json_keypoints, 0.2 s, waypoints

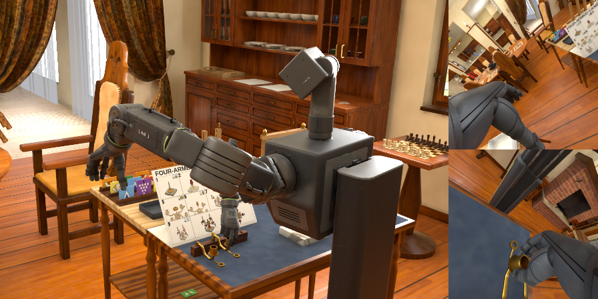R 466 -109 81, 16 5 -99, -82 56 -10, 19, tips 12 23 104, 20 55 105, 4 55 105, -8 35 48, -18 34 44. L 341 455 475, 0 0 -100, -100 0 0, 81, tips 13 10 103, 18 -89 104, 3 -90 105, -11 -90 102, -24 -88 86. Base. Camera -689 1126 918, 67 -69 -28, -71 -70 3
{"right": {"points": [447.2, -115.1, 199.7, 482.7, -119.7, 83.5, 450.3, -97.6, 79.4], "thumb": [11.9, 23.2, 104.2], "index": [20.1, 55.1, 104.7], "middle": [4.4, 55.4, 105.1], "ring": [-8.5, 35.0, 48.4], "little": [-18.1, 34.0, 44.1]}, "left": {"points": [341.7, 455.5, 594.8, 291.2, 455.3, 475.0, 391.8, 455.3, 474.7], "thumb": [12.6, 10.4, 103.3], "index": [17.7, -89.1, 104.2], "middle": [3.4, -89.6, 105.2], "ring": [-10.6, -90.1, 102.1], "little": [-23.7, -87.9, 85.7]}, "base": [0.0, 0.0, 0.000]}

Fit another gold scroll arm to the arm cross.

{"right": {"points": [447.6, -115.5, 219.2, 477.0, -115.9, 102.2, 456.9, -102.2, 99.7], "thumb": [14.6, 41.5, 98.1], "index": [19.1, 46.3, 102.0], "middle": [4.4, 45.2, 101.2], "ring": [-8.5, 35.1, 48.3], "little": [-18.1, 35.0, 43.1]}, "left": {"points": [341.8, 455.2, 594.9, 291.2, 455.1, 475.1, 391.8, 455.1, 474.8]}, "base": [-0.1, -0.1, 0.000]}
